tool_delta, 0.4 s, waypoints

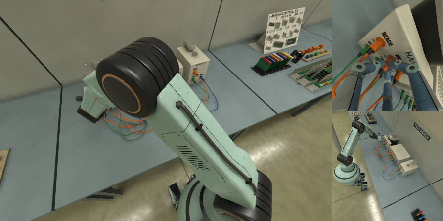R -331 546 453, -25 64 73, 71 -39 59, 12, tips 0 -16 146, 9 5 144, -14 8 146. Base. Head -22 55. Camera 670, 0 82 57, 100 0 0

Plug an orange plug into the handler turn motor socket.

R502501502501500500488t500514493i488492492m517488489 B500500500
